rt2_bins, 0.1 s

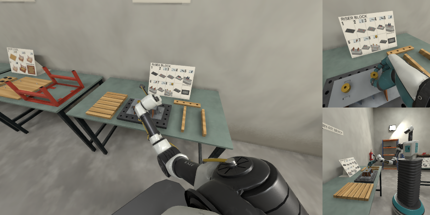R 637 -318 114, 63 10 -77, 16 -99 0, 11, tips 15 28 124, 15 63 125, 7 45 63, -10 43 56, -22 42 51. Base. Head -32 42. Camera 74 -48 636, 61 -39 -68, -53 -85 1

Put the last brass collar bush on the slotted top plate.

0 128 128 127 128 128 128 255 128 128 128 128 128 128 128 128 128 128 128 128 128 128 128 128 128 128 128 128
